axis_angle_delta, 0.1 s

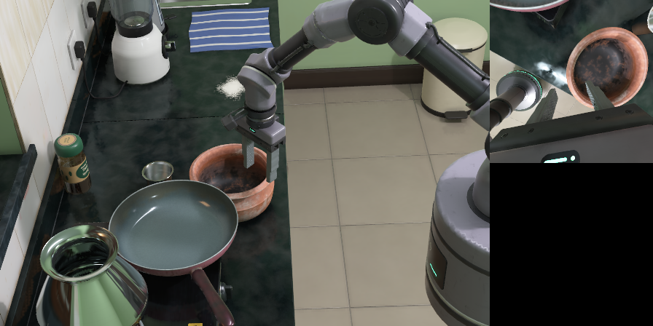R 518 -242 159, 5 -5 -100, 71 -70 7, 60. Camera 475 1176 1345, 4 -77 -63, -100 -1 -6

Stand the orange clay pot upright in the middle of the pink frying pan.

position: 0.1 -0.1 -0.1; rotation: -0.11 -0.98 -0.18 0.3
